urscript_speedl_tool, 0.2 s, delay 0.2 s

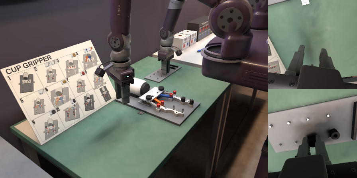R 167 544 1230, 0 100 0, 61 0 79, 17. L -53 440 757, 0 100 0, 50 0 -87, 37. Base. Camera 571, -1 47 88, 100 2 0

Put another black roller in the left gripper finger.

speedl(in_tool([-0.091, -0.128, -0.075, 0.00, 0.01, 0.00]), a=5) # right
rq_move(255) # right
speedl(in_tool([0.002, -0.001, -0.001, 0.00, 0.00, 0.00]), a=5) # left
rq_move(156) # left
set_base([0.000, 0.000, 0.00])
